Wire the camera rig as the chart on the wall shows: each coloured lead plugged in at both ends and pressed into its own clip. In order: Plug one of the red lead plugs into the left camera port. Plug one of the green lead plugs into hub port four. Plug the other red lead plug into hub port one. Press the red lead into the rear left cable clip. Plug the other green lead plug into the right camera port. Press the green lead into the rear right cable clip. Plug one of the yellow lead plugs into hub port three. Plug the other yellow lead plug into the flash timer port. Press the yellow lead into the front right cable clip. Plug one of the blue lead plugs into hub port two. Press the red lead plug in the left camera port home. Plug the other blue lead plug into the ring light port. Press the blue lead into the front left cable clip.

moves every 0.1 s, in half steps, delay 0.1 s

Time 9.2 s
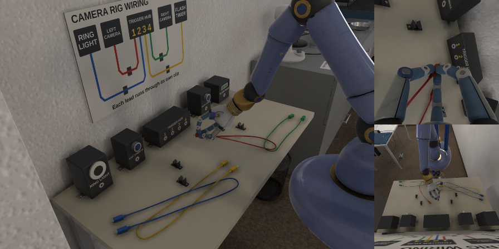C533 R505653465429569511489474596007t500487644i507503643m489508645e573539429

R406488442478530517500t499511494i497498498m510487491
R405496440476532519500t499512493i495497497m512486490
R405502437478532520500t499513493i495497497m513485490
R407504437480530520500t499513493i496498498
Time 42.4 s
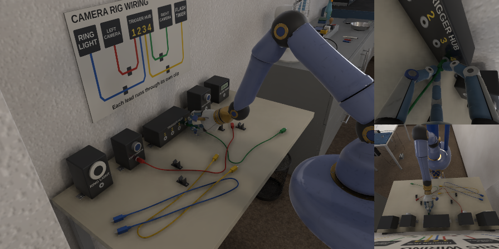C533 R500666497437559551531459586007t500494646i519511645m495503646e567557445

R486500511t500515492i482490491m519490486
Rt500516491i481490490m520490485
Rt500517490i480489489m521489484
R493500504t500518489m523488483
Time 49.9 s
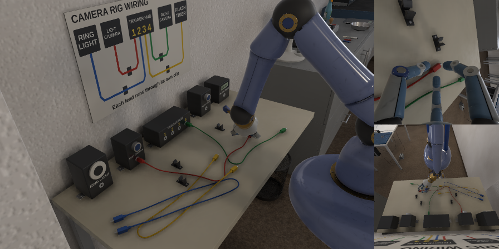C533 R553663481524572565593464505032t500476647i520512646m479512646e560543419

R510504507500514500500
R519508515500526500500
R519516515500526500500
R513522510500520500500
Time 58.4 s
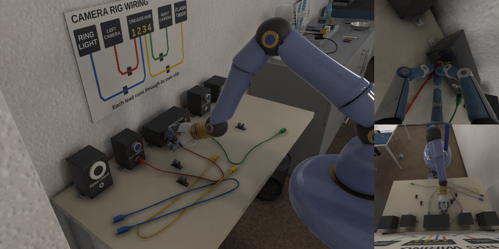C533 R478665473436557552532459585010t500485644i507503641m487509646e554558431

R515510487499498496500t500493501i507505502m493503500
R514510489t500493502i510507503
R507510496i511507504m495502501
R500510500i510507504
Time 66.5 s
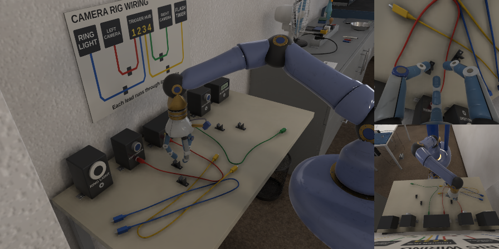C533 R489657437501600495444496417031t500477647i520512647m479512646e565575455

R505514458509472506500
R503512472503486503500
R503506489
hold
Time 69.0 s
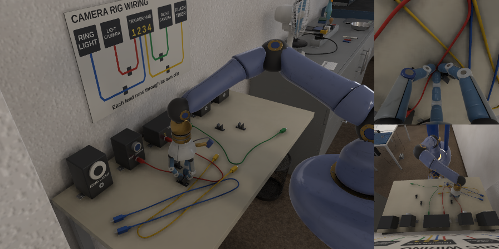C533 R490669428498600501466500406007t500489647i511506647m491505647e562578453

R494482506t500506499i494497499m506497499
R492466509t500508499i493496499m507496499e503494500
R490454510t500505498i493496498m504497498
R489452511t500508496i490494495m510494495
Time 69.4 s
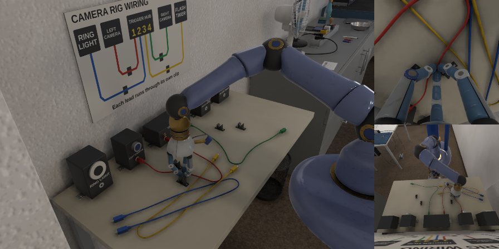C533 R489666429498600500466500406004t500491648i509505649m492505649e562577453

R492468506t500517490i479488486m521487486
R496488501t500525485i471483477m530482477
Rt500526484i469483475m531482475
Rm527483476
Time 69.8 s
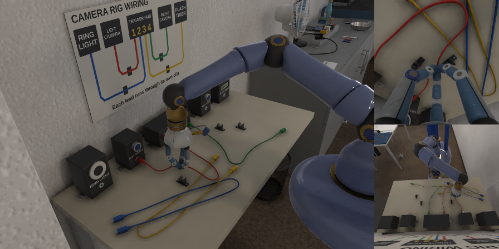C533 R488659431498600500466500406000t500493648i508504648m496504647e563575452

hold
Ri472485477
Rm526483477
hold
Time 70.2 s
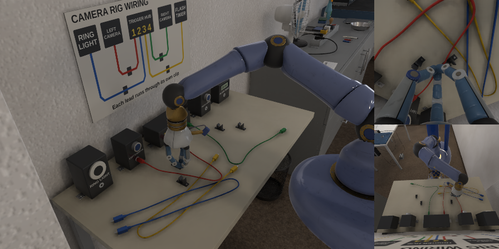C533 R488659431498600500466500406000t500495647i507502647m497504647e563575452

hold
Rt500515491i480491487m516488487
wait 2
R480504497t500513492i482492488m515489488
R460506495500502500500t500502496i493498494m504495494
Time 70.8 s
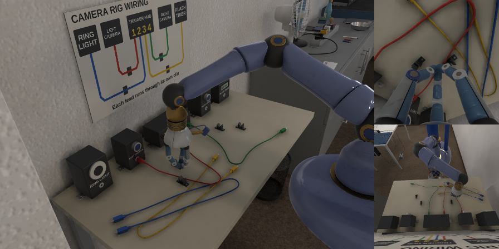C533 R487659431498600500466500406000t500494647i507502648m497505647e563575452

R455508495t500490499i505505498m491502498
R463508495500502500500t500487500i510507500m487505500
R479504496i509507501m488505501
hold
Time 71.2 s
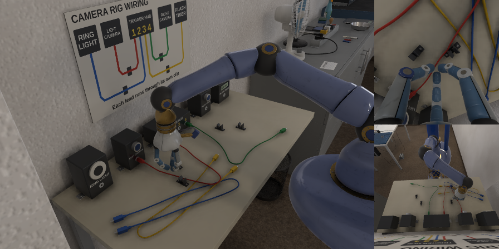C533 R479661430499600500465500406013t500484646i513507646m488507646e556579448

Ri503502500
Rt500499500
hold
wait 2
R494512503
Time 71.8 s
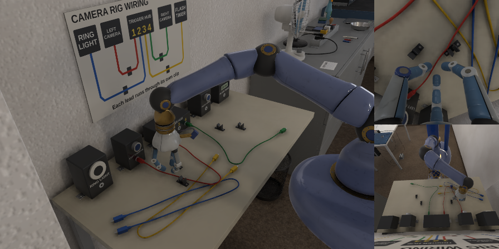C533 R478661429499600500465500406023t500480647i517510647m483510647e555579447

R489526503
R490534502
R496532501501502501500e493522501
R499528501
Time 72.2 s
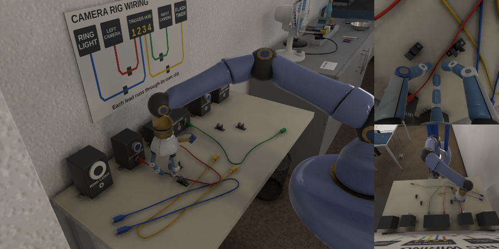C533 R477666430499600500465500406024t500480647i517510647m483510647e553582447

R500522500
R500512500
hold
hold
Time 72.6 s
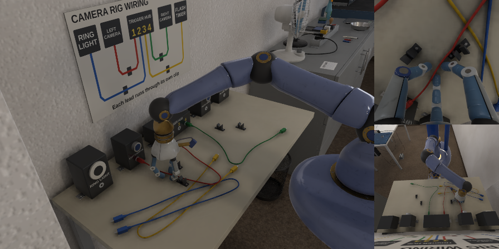C533 R477669430498600501464500407023t500480647i517510646m483510646e553585447

Rt500505500i496498500m504498500
hold
R500498500t500505500i496498500
R501486501500498500500t500502499i497498499m503498499
R510476501500496500500t500508496i489494494m511494494
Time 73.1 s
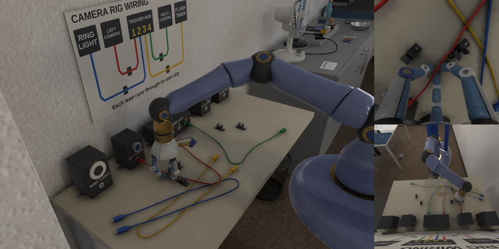C533 R477669430498600501464500407015t500485647i514508646m487508646e553585447

R521472501500496500500t500513493i483490490m517490490
R533480504500496500500t500499501i501501501m499500501
R540490502499494499500t500499501i501500501m500500501
R545496499499494499500t500504498i496497498m506497497
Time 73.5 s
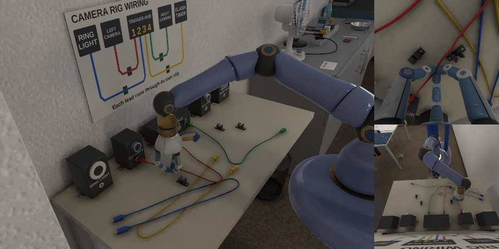C533 R481665431498600501467500406005t500488645i506505643m491505645e557580449

R544498498500496500500t500509496i492494495m510494494e530488521
R540504497500496497500t500507497i495496497m507496496
R538510493500496497500t500504498i499498499m505498497
R530516493499496499500t500501500i501499501m504499499
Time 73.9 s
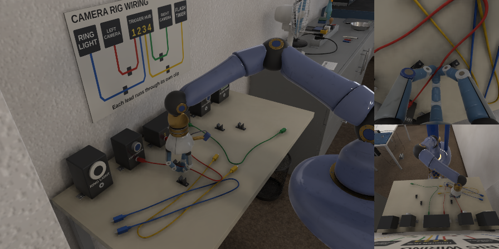C533 R489665430498600501470500404000t500492644i504503642m492503644e563577453

R514522497t500499501i501501501m502501500
R503520500500498500500t500495503i506504504m496504503
R500510500t500496502
hold
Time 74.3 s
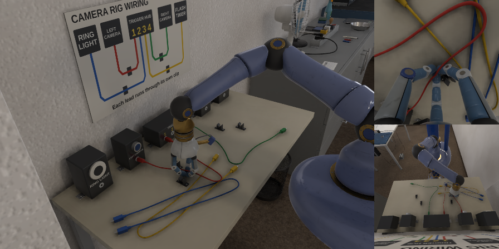C533 R492669430498600501472500404005t500489646i508505645m491505645e564578455

hold
R500500500
Ri501500500
hold
R500492500
R500480500
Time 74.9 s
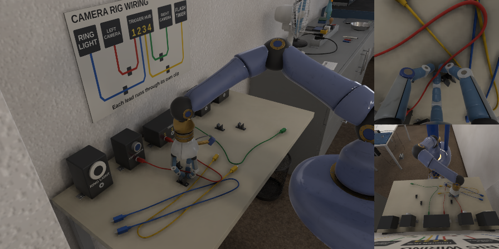C533 R492669430498600501472500404011t500487647i511507647m489507647e564578455

R500470503
R500468506
R500472506
R500478503
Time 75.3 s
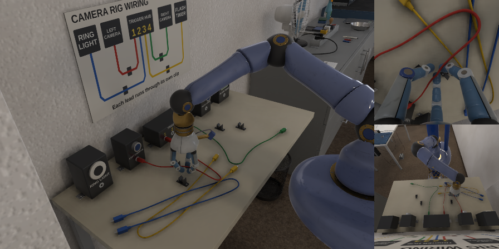C533 R492663431498600501472500404011t500487647i512507647m489507647e565575454

R500486500e503500503
R500492500
R500498500
hold
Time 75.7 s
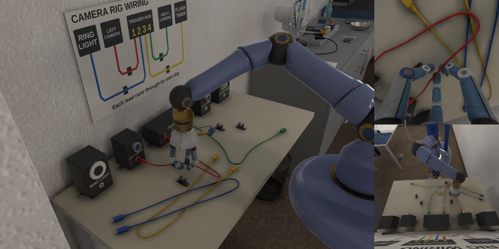C533 R492661431498600501472500404011t500487647i512507647m489507647e566574455

hold
Rt500505500i496497500m504497500
hold
Rt500505500i496497500m505497500
Rt500505500i495497500m505497500
R494500509500486500500t500505500i495497500m505497500
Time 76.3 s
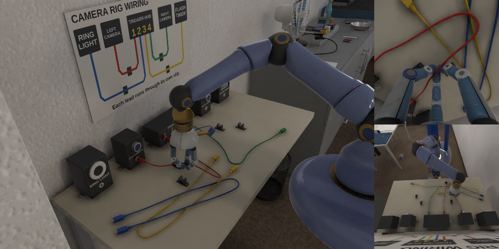C533 R492661431498600501472500404003t500491647i508505647m492505647e566574455

R486500520500460500500t500506499i495497499m506497499
R481502529500442500500t500507499i494496499m507496499
R479502530500436500500t500506497i492495496m508495496
R480502526500434500500t500514492i482489488m519489487e490528504
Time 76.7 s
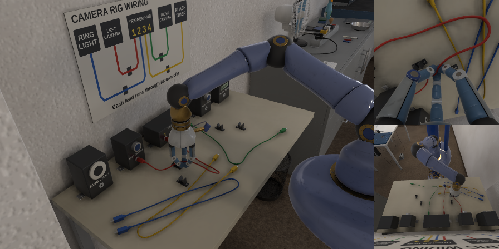C533 R490661434498600500497500400000t500494648i506504648m494504649e565576455

R483500523500434500500t500523485i472484477m528483476e494528506
R485500521500434500500t500525484i470482475m530482474e494522503
R485500524500434500500e493522501
R483500523500434500500
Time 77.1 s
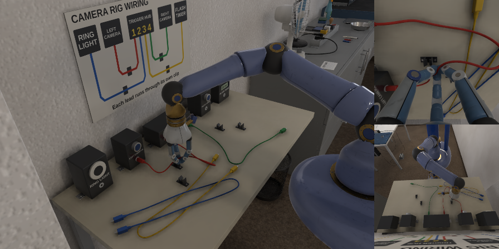C533 R486661440499600499543499410000t500495648i505504648m495504648e564582456

R485502524501434501500
R482502527501432501500
R479500530500434500500
R476502533500448500500
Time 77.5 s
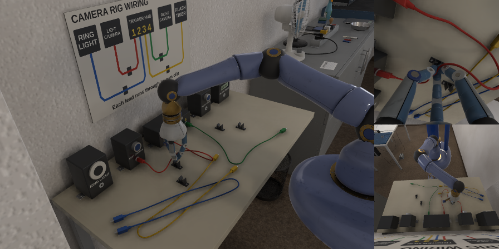C533 R483661445500600498581499441000t500495648i505504648m495504649e562586455

R474502536501470501500
R485502524501494501500e490518496
R503502497501514501500e506504506
R518502476501526501500
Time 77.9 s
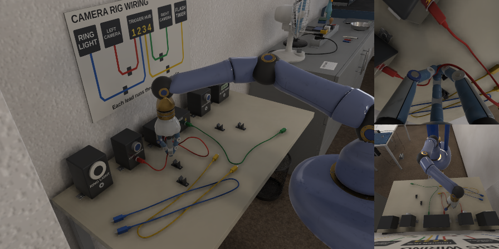C533 R478662451500600498592499462000t500495648i505504648m495504649e558589453

R525500466500532500500
R525504466500530500500
R520506474500522500500
R514506483499514499500
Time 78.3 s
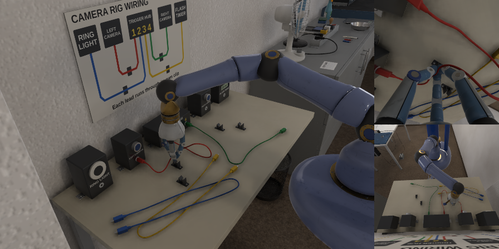C533 R482662445499600499583500444000t500495648i505504648m495504649e562586456

hold
R503502497
R503502497500500500500
hold
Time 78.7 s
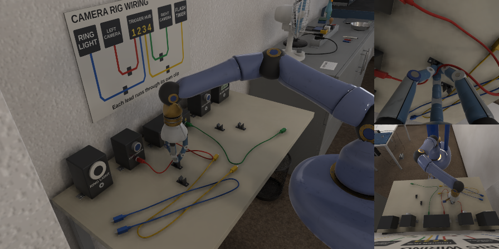C533 R484663443499600499579500439000t500495648i505503648m495503648e562586456

hold
Rt500524484i471483476m529483475
Rt500515490i480488484m520488484
Rt500495497i500500494m500500494
Rt500483499i514508498m485508498
R500500500t500482500i517510500m483510499
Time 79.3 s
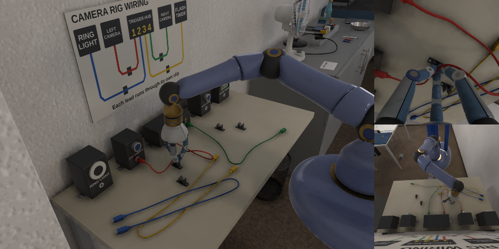C533 R484663443499600499579500439000t500493647i506503647m494503647e563585456

Ri514509502m486509501
Ri507504501m493504501
hold
hold
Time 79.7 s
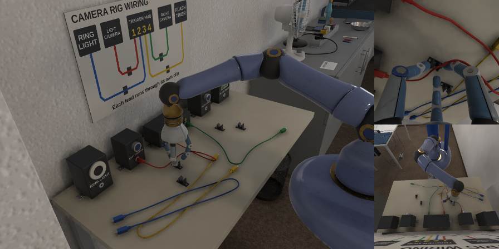C533 R484663443499600499579500439033t500475647i521512647m479512646e563586456

R497500500
hold
R497504500
R500508500
hold
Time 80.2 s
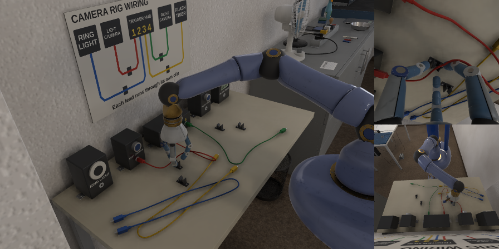C533 R484663443499600499579500439033t500475647i521512646m479512647e562586456

hold
hold
R501496496
R503490491
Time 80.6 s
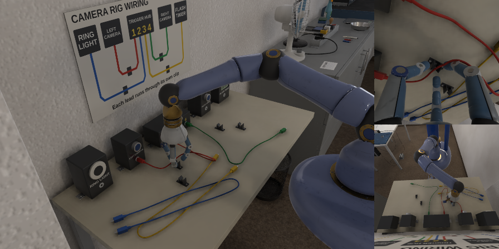C533 R484664443499600499579500439033t500475647i521512646m479512647e562586456

R504484490
R506480494
R503476500
R500472506e504494501
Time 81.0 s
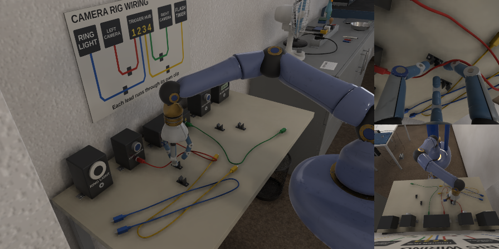C533 R485661442499600499579500439033t500475647i521512646m479512647e563584456

R494476511
R492484514
R493492510
hold
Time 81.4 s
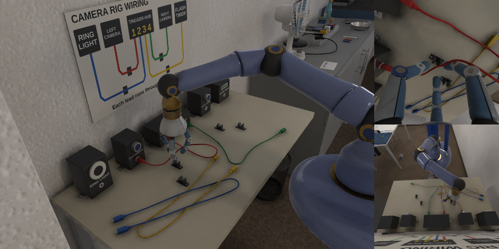C533 R483657444499600498579499439033t500475647i521512646m479512647e563583456

hold
hold
R501514496
R500526492
R497530489
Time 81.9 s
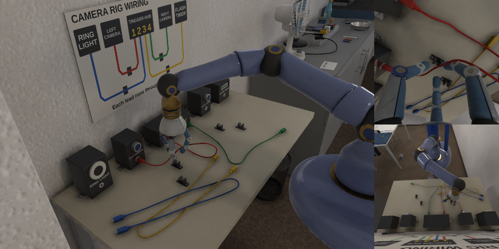C533 R483657444499600499579500439033t500475647i521512646m479512647e563583455

R496526484
R494516480
R493508476
R493502479
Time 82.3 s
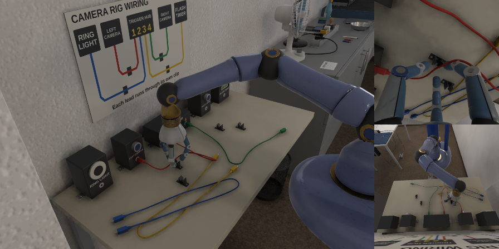C533 R483663441499600499579500439033t500475647i521512646m479512647e561586455

R493498482
hold
R499498496
hold
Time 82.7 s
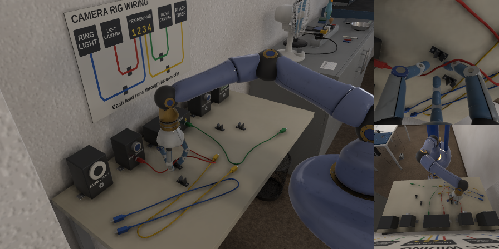C533 R481663437499600499579500439033t500475647i521512646m479512647e559585453

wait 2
R499498504t500495500i505503500m495503500
R496496510t500489500i510506500m490506500
R495496517t500488500i511506500m489506500
R497498523m492505500
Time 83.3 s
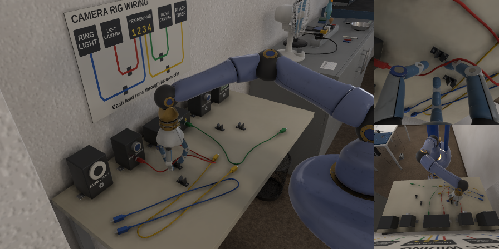C533 R481663438499600499579500439042t500471647i525515647m475514647e559585453

R504502521e510510510
R509504517
R506512511
R501518504
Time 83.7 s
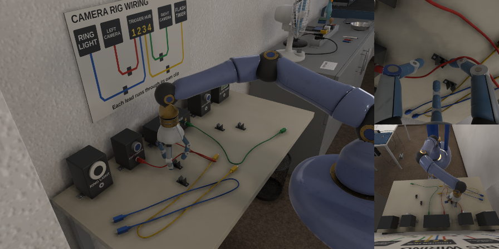C533 R481663442499600498579499439059t500463647i532519647m467519647e560587454

R500522500
R500520500
R500516500
R500510500
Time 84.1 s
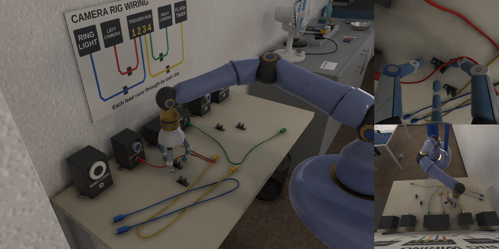C533 R481667443499600499579500439059t500463647i533519647m467519647e560589455

R500506500
hold
hold
hold
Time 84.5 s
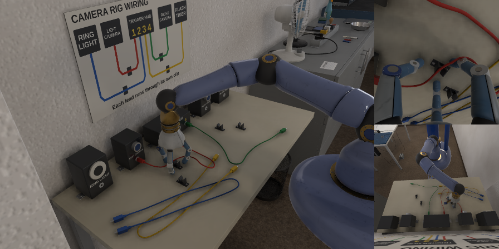C533 R481669443499600499579500439059t500463647i533519647m467519647e560590455

hold
hold
R506498497
R511496494
R514496491
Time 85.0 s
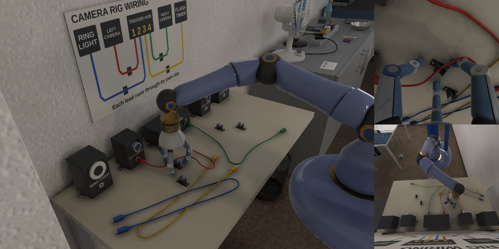C533 R482668442499600499579500439059t500463647i533519647m467519647e560589455

R513498490
R510498490
R508498491
R506498494
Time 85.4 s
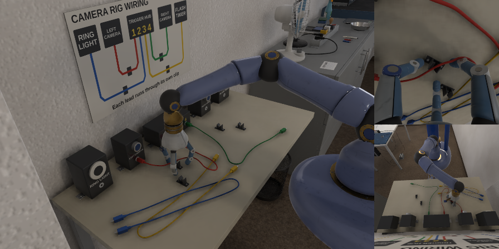C533 R484668440499600499579500439059t500463647i532519647m467519647e562588456

hold
hold
R503492503
R506484506
R513480513
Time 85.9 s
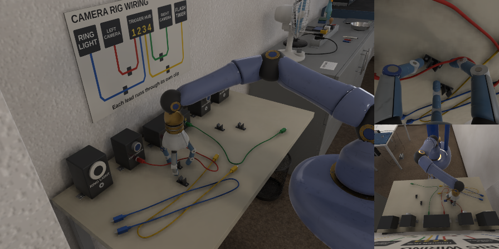C533 R485667440499600499579500439059t500463647i532519647m467519647e562587456

R519480515
R521480515e523492514
R520478514
R511478508
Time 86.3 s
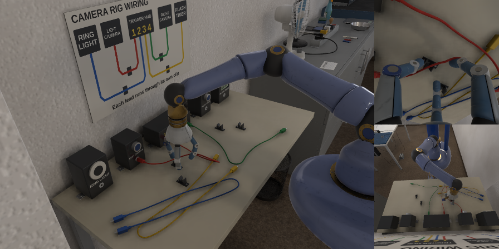C533 R488663443499600499579500439059t500463647i532518646m467519647e566584458

R504476504
R499478499
R497478494
R497486494
